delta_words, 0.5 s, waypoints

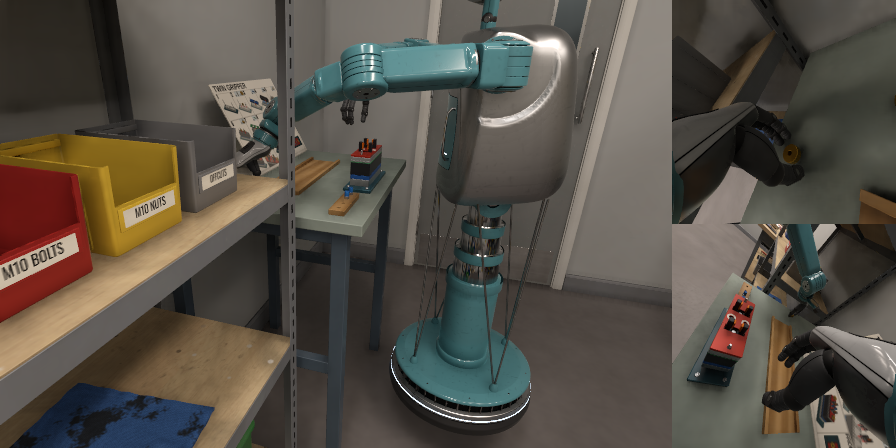R 72 194 1384, 0 100 -1, -67 -1 -74, 52, tips 15 13 125, 24 80 125, 7 80 125. L -230 341 1038, 0 100 0, 82 0 57, 44, tips 15 -17 124, 24 -76 125, 6 -76 125. Base. Camera 1210, 1 37 93, 100 -3 0

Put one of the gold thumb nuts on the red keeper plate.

R right 0 open 1t500500500i500500500m500501500 L down 2 close 21t500488500i500512500m500512500 B500500500
